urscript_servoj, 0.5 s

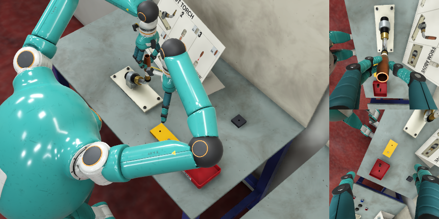R joints 133 72 -67 114 123 -104 40, 387 -153 1105, 0 -1 -100, 80 61 0, 126, tips 0 -75 146, 12 74 147, -12 74 147. L joints 138 59 -87 102 -60 89 72, 448 83 1041, -4 -1 -100, 100 0 -4, 13, tips 0 16 145, 12 -12 146, -12 -16 146. Torso joints 403. Base. Camera -132 -826 2233, 35 47 -81, 82 -57 2
servoj([2.3190, 1.2524, -1.1726, 1.9836, 2.1460, -1.8203, 0.7042]) # right
rq_move(0) # right
set_thumb([0.000, -0.075, 0.146]) # right
set_index([0.012, 0.074, 0.147]) # right
set_middle([-0.012, 0.074, 0.147]) # right
servoj([2.4011, 1.0304, -1.5212, 1.7867, -1.0503, 1.5588, 1.2495]) # left
rq_move(228) # left
set_thumb([0.000, 0.016, 0.145]) # left
set_index([0.012, -0.012, 0.146]) # left
set_middle([-0.012, -0.016, 0.146]) # left
set_torso([0.403])
set_base([0.000, 0.000, 0.0000])

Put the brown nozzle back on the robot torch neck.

set_thumb([0.000, -0.074, 0.146]) # right
servoj([2.3924, 1.0306, -1.5240, 1.7947, -1.0582, 1.5490, 1.2529]) # left
rq_move(255) # left
set_thumb([0.000, -0.014, 0.127]) # left
set_index([0.012, 0.010, 0.135]) # left
set_middle([-0.012, 0.012, 0.132]) # left
